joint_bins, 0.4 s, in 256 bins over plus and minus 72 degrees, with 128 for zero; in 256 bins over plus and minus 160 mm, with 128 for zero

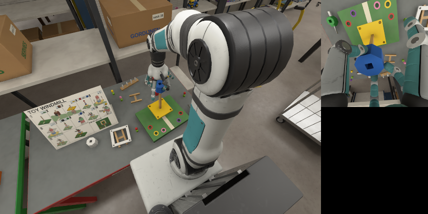R joints 10 1 122 0 57 -37, 460 -69 338, 0 0 -100, 88 47 0, 54, tips 0 -36 146, 89 -29 145, 17 25 144, -23 31 146, -97 -32 142. Torso joints 734. Base. Camera 4 154 888, 49 -25 -83, -46 -89 0

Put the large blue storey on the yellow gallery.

129 131 129 129 124 130 63 128 128 128 128 128 128 129 127 129 128 128 128 128 128 128 128 128 128 128
